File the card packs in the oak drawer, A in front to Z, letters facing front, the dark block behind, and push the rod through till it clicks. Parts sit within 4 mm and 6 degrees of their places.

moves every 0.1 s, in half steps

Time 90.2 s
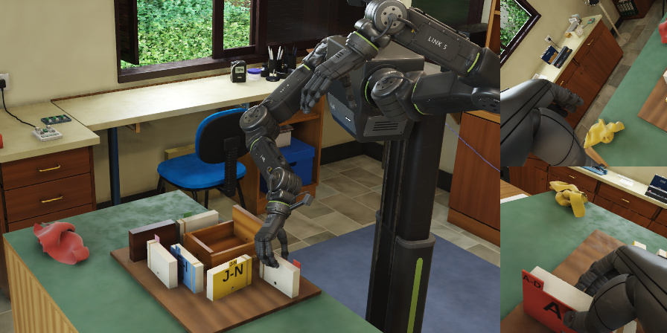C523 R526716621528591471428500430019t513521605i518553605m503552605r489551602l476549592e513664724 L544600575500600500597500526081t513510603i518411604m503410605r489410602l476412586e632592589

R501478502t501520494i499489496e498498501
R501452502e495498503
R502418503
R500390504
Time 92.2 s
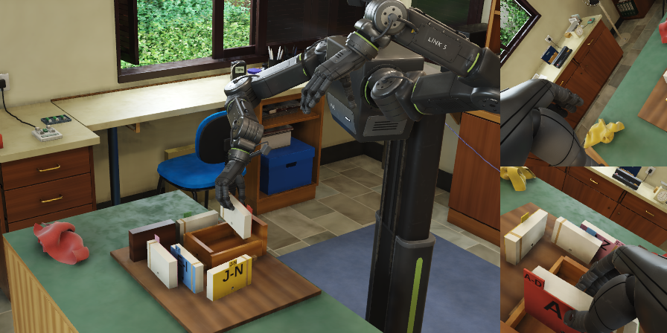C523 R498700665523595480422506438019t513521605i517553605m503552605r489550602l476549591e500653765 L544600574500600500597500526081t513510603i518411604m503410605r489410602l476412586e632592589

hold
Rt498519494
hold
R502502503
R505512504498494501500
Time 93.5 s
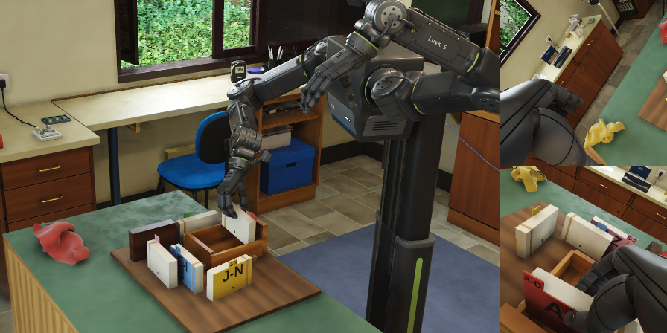C523 R499706666527593476426505433019t512521605i517553605m503552605r489550602l476549591e502657768 L544600575500600500597500526081t513510603i518411604m503410605r489410602l476412586e632592589

R490530510495500480500
R491534508502500480500
R491532505509500479500
R494528501511502482500
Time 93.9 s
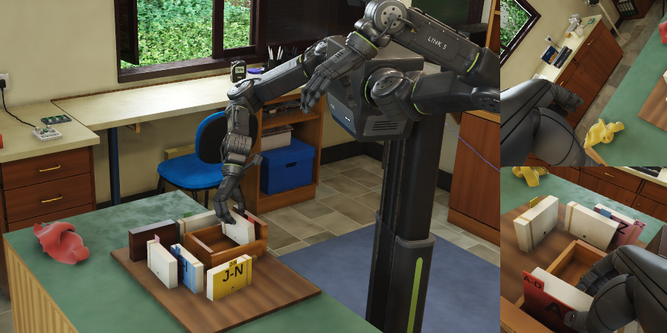C523 R498711667539589477427514433019t512521604i517553605m503552605r490551602l475550591e502657768 L544600575500600500597500526081t513510603i518411604m503410605r489410602l476412586e632592589

R496522500511502487500l501499500
R498516501
R500512504502500496500
hold
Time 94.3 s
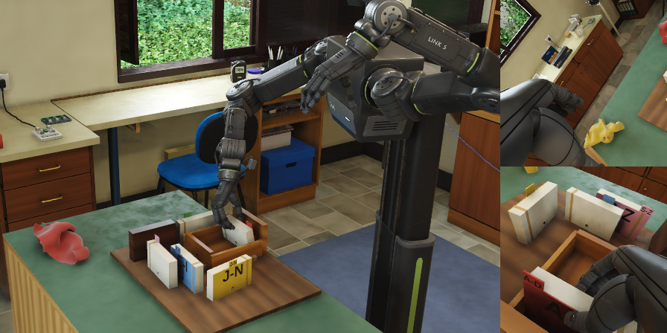C523 R498714667544588480428521434019t512521604i517553605m503552605r490551602l476549592e502657765 L544600575500600500597500526081t513510603i518411604m503410605r489410602l476412586e632592589

R502504503500500500500
hold
hold
hold
Rt500510498i500494499m500498500r500499500
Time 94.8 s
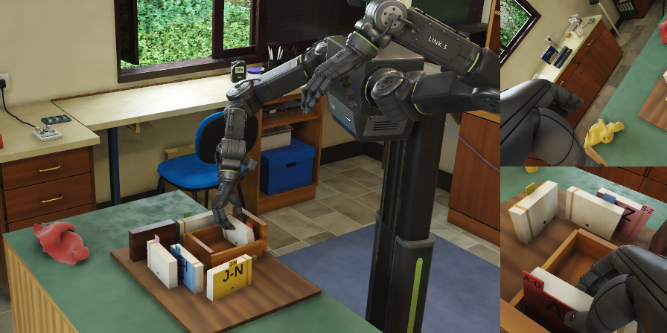C523 R498715667544588480428521434020t512520605i517553606m503552605r490551603l476549592e502657765 L544600575500600500597500526081t513510603i518411604m503410605r489410602l476412586e632592589

R501502502t499500500i500500501m500499500r500500501l500501500
R498502501t500499500i500501500m500501500r500501500
R497498499t500499500i500502500m500502500r500502499l500502500
R496486498t500499499i500502499m500503499r500503499l500503500
R496472498498500504500t500502500i500499500m500499500r500499500l500499500e488480502
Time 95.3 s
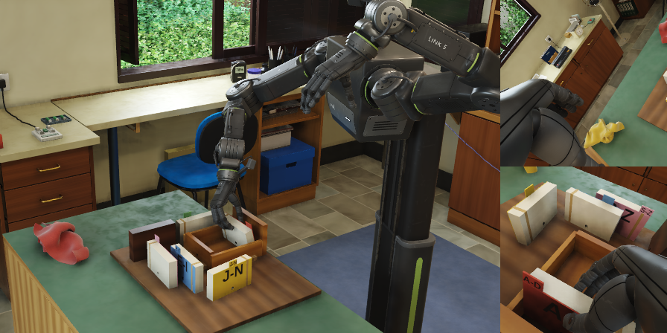C523 R497713667544588481428522434024t512518604i517555606m503554605r490553602l476552592e502656765 L544600575500600500597500526081t513510603i518411604m503410605r489410602l476412586e632592589

R497456499489500513500t500496500i500505500m500506500r500505500l500506500
R499446507482500524500t500498500m500505500r500507500l500507500
R495442535483500530500t500493500i500510500m500510500r500510500l500513500
R490446568487502530500i500508500m500509501r500510500l500513500
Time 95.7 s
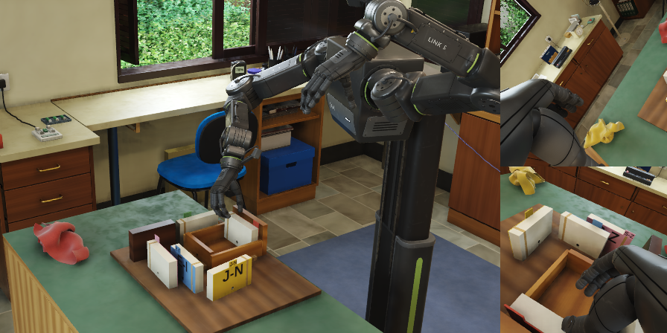C523 R496704669531591473426506433036t512514605i517563606m503562605r490561602l476562592e501654770 L544600575500600500597500526081t513510603i518411604m503410605r489410602l476412586e632593589

R482458605497504523500l501509500
R475470629504506516500t501499500m500503500r500504500e527452616
R472478645509508511500e535442618
R471482648512508509500e543436616
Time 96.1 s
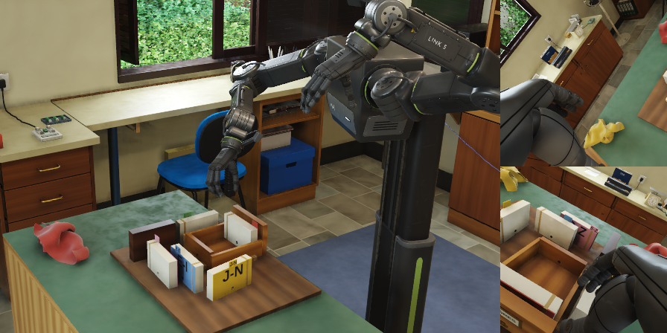C523 R491698691520594474423499436042t513512605i517566606m503567605r490567602l477569592e506648789 L544600575500600500597500525081t513510603i518411604m503410605r489410602l476412586e632592589

R474482648512508509500e553436610
R472482649515508510500e562434605
R472480649515508510500e570432598
R472480649514510508500e576430588
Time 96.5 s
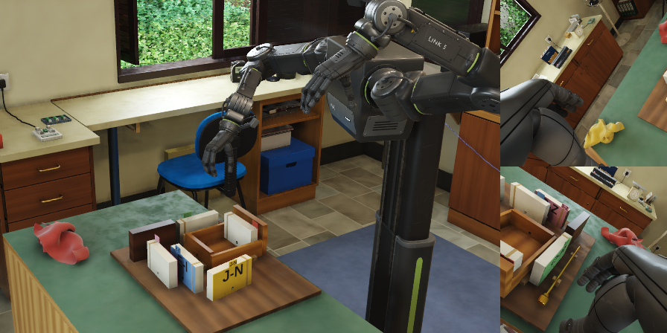C523 R486695716513597480420499440042t513512605i517566606m503567605r490567602l477569592e517637808 L544600575500600500597500526081t513510603i518411604m503410605r489410602l476412586e632593589

R472480649514510508500
R472482649514508508500
R472482649514508508500
R473482647514508508500
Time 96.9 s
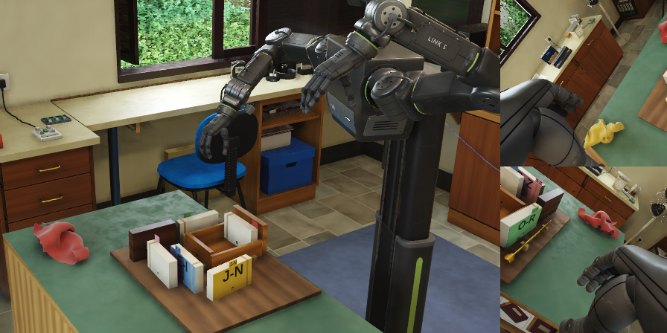C523 R480691742507599487417499444042t513512605i517566606m503567605r490567602l477569592e531627821 L544599575500600500597500526081t513510603i518411604m503410605r489410602l476412586e632592589

R473480647514510508500
R472480645516508507500
R474482637516508507500
R477484621513508506500
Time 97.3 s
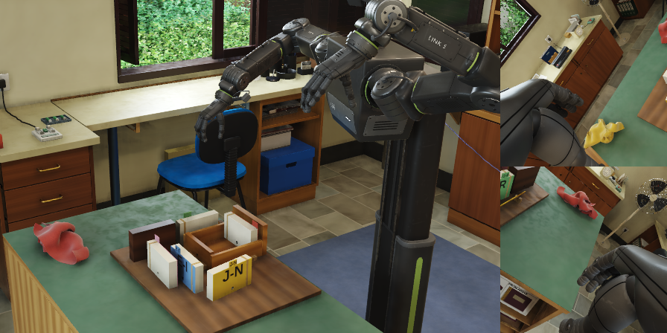C523 R475687767502600496414500449042t513512605i517566606m503567605r490567602l477569592e545619827 L544599575500600500597500526081t513510603i518411604m503410605r489410602l476412586e631592589

R481490596510506506500
R489502569507504505500
R494504538
R498506517
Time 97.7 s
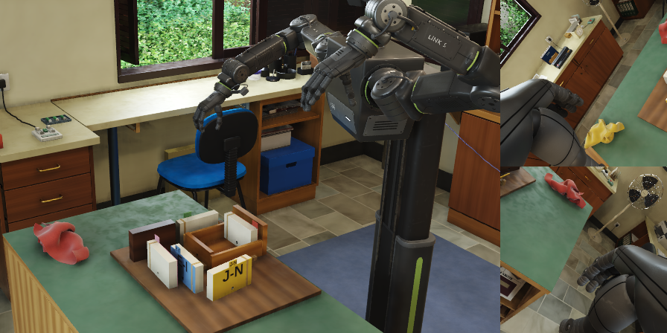C523 R473685779500600500413500451042t513512605i517566606m503567605r490567602l477569592e551616828 L544599575500600500597500526081t513510603i518411604m503410605r489410602l476412586e631592589

R500508504
hold
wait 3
R502512499
R503516498
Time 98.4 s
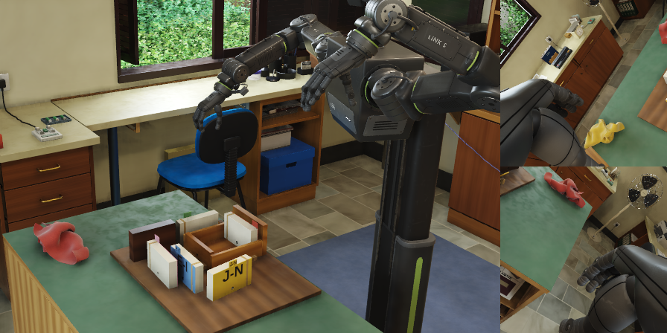C523 R473685779500600500413500451042t513512605i517566606m503567605r490567602l477569592e551616828 L544599575500600500597500526081t513510603i518411604m503410605r489410602l476412586e631592589

R503516498
R502514499
hold
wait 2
L503510501
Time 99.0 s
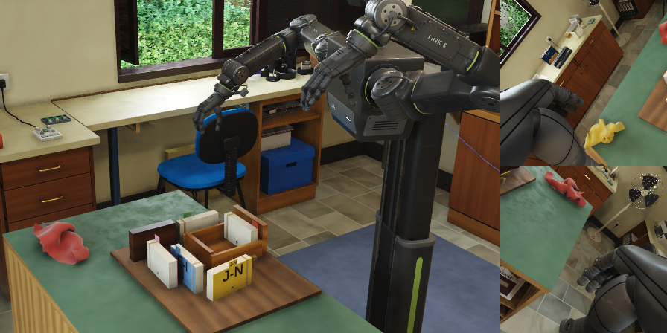C523 R473686778500600500413500451042t513512605i517566606m503567605r490567602l477569592e551616828 L544599575500600500597500526081t513510603i518411604m503410605r489410602l476412586e631592589

L497518495503498501500
L488534486511494503500
L470560476521488504500e479534475
L449588467531482505500e464558461
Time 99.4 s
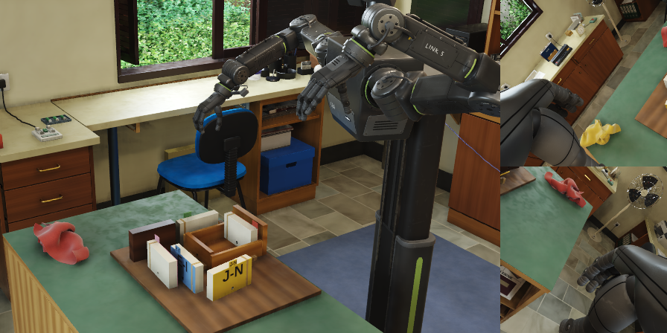C523 R473686779500600500413500451042t513512605i517566606m503567605r490567602l477569592e551616828 L541604573498600508595499530081t513510603i518411604m503410605r489410602l476412586e630594588

L426616466539476503500e442574450
L400642474544474500500e424590447
L373664496546474497500e399594447
L347680527543476491500e375596454
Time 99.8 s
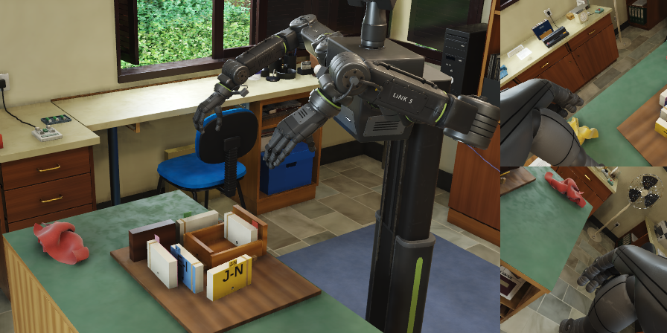C523 R473686778500600500413500451042t513512605i517566606m503567605r490567602l477569592e551616828 L523627570496594534590489542081t513510603i518411604m503410605r489410602l476412586e618609579

Re502500499 L328690566538480485500e351588465
L319692603528482480500e331578481
L318682636513488479500e315556502
L329660660497492479500e308532522
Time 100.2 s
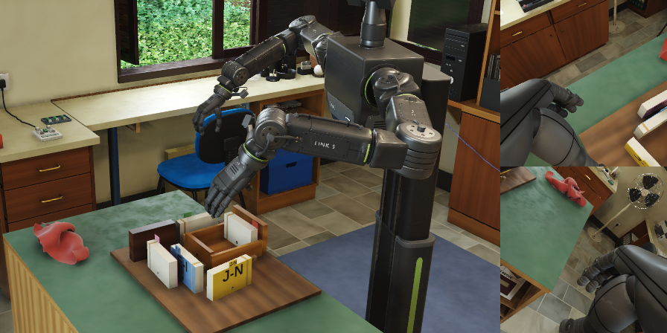C523 R473687778500600500413500451042t513512605i517566606m503567605r490567602l477569592e551617828 L492659587504587549583470547081t513510603i518411604m503410605r489410602l476412586e589623575

L345636669483498482500e310504542
L367616666472500488500e318486560
L387594649463502496500e335472574
L406572625456504504500e351456582
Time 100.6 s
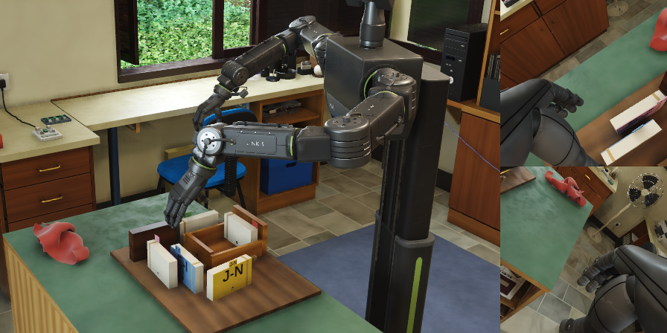C523 R473687779500600500413500451042t513512605i517566606m503567605r490567602l477569592e551617829 L468679615511593535581471551081t513510603i518411604m503410605r489410602l476412586e557623584

L420550598453508511500e375448587
L431532574455510514500e397444586
L445516552459510517500e420450578
L455506535466508517500e443456565
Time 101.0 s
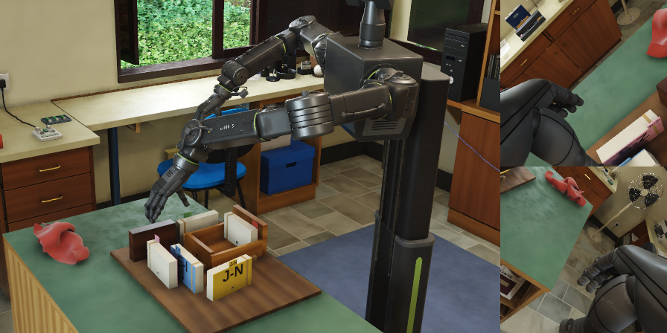C523 R473687779500600500413500451042t513512605i517566606m503567605r490567602l477569592e551617829 L456685627505599509585491551081t513510603i518411604m503410605r489410602l476412586e538615598

L468500521474506515500e462470547
L483498510e477476532
L493498504493502504500e490488515
L499500498
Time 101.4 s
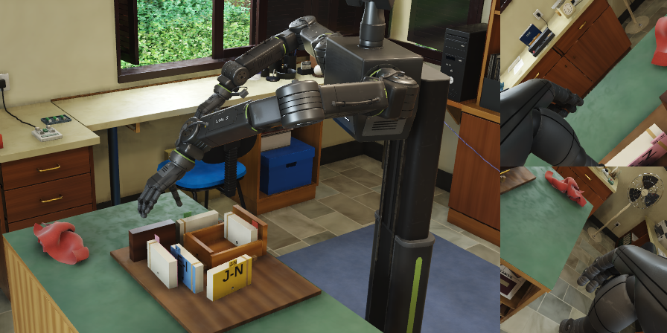C523 R473687779500600500413500451042t513512605i517566606m503567605r490567602l477569592e551617829 L452685629500600500587500550081t513510603i518411604m503410605r489410602l476412586e533611605

hold
L503502498
hold
L504506500t500497501i500503501m500503500r500503500l500502501
L504524500t500496501i500505501m500505500r500505500l500503502
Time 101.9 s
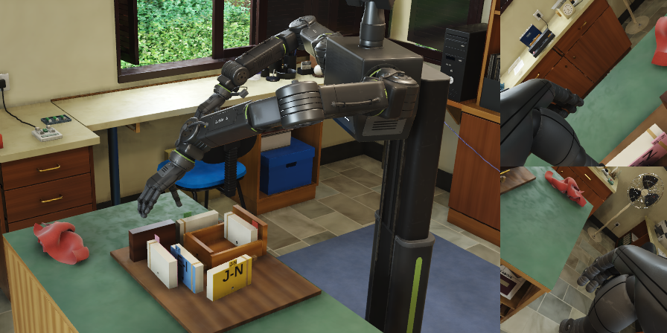C523 R473687779500600500413500451042t513512605i517566606m503567605r490567602l477569592e551617829 L452685629500600500587500550081t513509604i518413605m503412605r490412602l476413586e533611605

L503546498t500493501i500507501m500508500r500508500l500505503
L503570498t500489500i500510500m500511500r500511500l500507503
L505582497t500488500i500511500m500512500r500512500l501509504e486542515
L506574499501498502500t500489500i500511500m500512500r500512500l501508503
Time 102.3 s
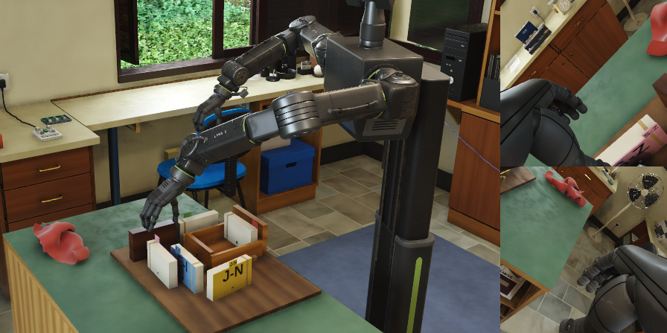C523 R473687779500600500413500451042t513512605i517566606m503567605r490567602l477569592e551617829 L453697629501600500587499550058t513496604i518426605m503426605r490425602l477422591e532617606

L505556497t500498500i500501500m500501500r500506500l500507502
L504532500t500486499i500507500m500504500r500505500l500508501
Lt500497500i500502500l500502500
Lt500497500i500504500m500505500r500503500l500502500
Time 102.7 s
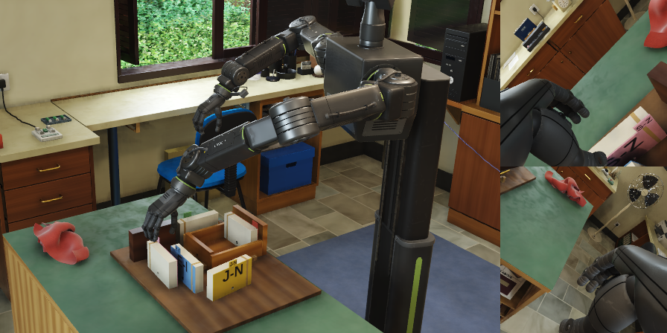C523 R473687779500600500413500451042t513512605i517566606m503567605r490567602l477569592e552617829 L453702629500600500586500551044t513488604i518431606m503431605r490432602l477429592e531621608

Lt500490499i500506500m500503500
Lt502475494i500513498m500506499
Lt500496500i500503500m500503500
Lt499511501i500495500m500499500
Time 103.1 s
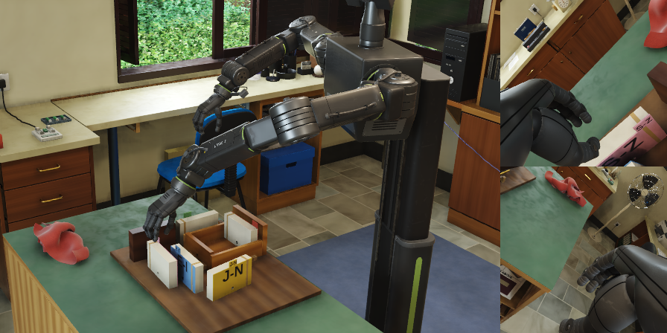C523 R473687779500600500413500451042t513512605i517566606m503567605r490567602l477569592e551617829 L453702629500600500586500551026t513475603i518439605m503435605r490433602l477431592e531621608

L503500498
L505502497
Li500499500
hold
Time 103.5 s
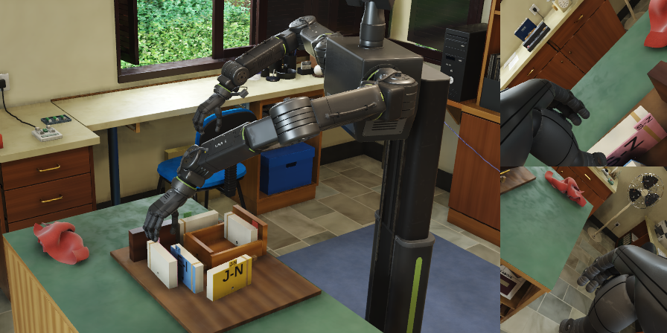C523 R473687779500600500413500451042t513512605i517566606m503567605r490567602l477569592e551617829 L453702629500600500586500551042t512488604i518433605m503433605r490433602l477431592e531621607

hold
L501520497t501496500i500503500m500503500r500503500l500501500
L498540497t501495500i500505500m500505500r500505500l500503500
L499556498t500495500i500505500m500505500r500505500
L499558498t500499500i500501500m500501500l500505500
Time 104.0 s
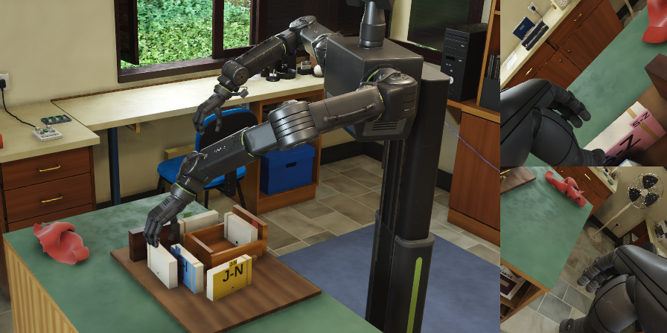C523 R473687779500600500413500451042t513512605i517566606m503567605r490567602l477569592e551617829 L453707628500600500586500551034t513484604i518438605m503437605r490437602l477433592e530625609

L502554499t500493499i500504499m500501499
L503546498t500497500i500504500m500504500r500503500l500502500
L503530498t500497500i500504500r500505500l500503500
L504516500t500498501i500503501m500504501r500505500l500503500
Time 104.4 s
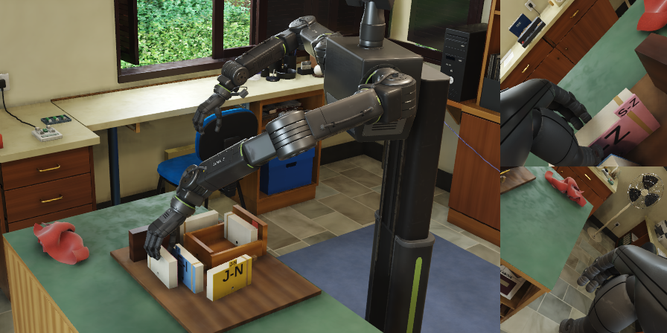C523 R473687779500600500413500451042t513512605i517566606m503567605r490567602l477569592e551617829 L453716628500600500586500551026t513480604i518442605m504441605r490441602l477437592e530631611

Li500504500m500505500r500505500l500503500
Lt500497500i500505500m500505500r500505500l500504500
Lt500495500i500501500m500505500r500505500l500505500
Lt500499500i500501500m500501500r500501500l500506500
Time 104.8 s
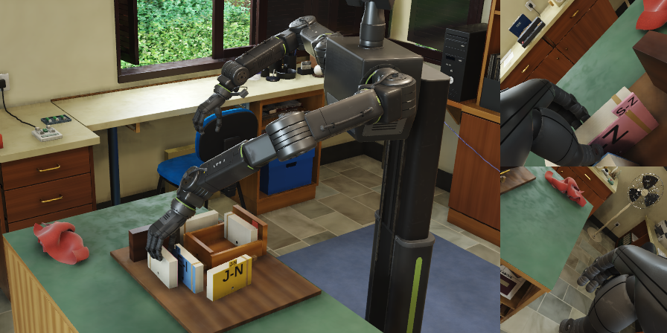C523 R473687779500600500413500451042t513512605i517566606m503567605r490567602l477569592e551617829 L453716628500600500586500551021t513479605i518445606m503445606r490446603l477442592e530631611

Lt500491498i500504499m500501499r500502499l500506499
L503498498t501485495i500508497m500503498r500503499
L501486495t502481494i500510497m500505498
L499472489
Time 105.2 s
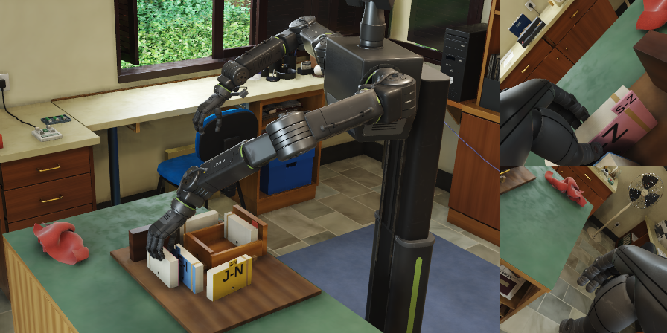C523 R473687779500600500413500451042t513512605i517566606m503567605r490567602l477569592e551617829 L453716628500600500586500551019t513477604i518445605m503445605r489447602l476448591e530631611

L489474469500496500500t501482494i499511497l500501500
L482486453498490501500
L484504456t500483495
L491516473
